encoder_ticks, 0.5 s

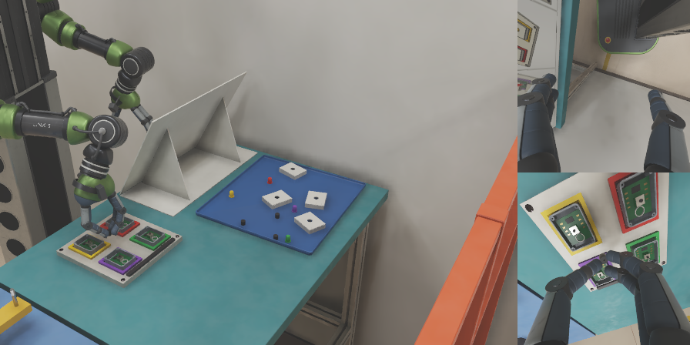R joints -13 -29 114 -28 -106 -45, 260 -230 932, 15 4 -99, 54 84 11, 3, tips 0 -11 145, 12 12 146, -12 7 145. L joints -4 -49 124 0 -108 -1, 99 220 945, 12 -1 -99, -99 9 -12, 126, tips 0 75 145, 12 -74 147, -12 -74 147. Torso joints 832. Base. Camera 872 -1138 1695, -23 83 -50, 96 27 1
1902,1721,3344,1734,847,1540,3,0,-11,145,12,12,146,-12,7,145,1999,1489,3461,2044,819,2040,126,0,75,145,12,-74,147,-12,-74,147,832,0,0,2048

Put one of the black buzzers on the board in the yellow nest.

1953,1675,3339,1761,866,1616,0,0,-9,144,12,6,144,-12,7,145,1999,1489,3461,2044,819,2040,126,0,75,145,12,-74,147,-12,-74,147,832,0,0,2048
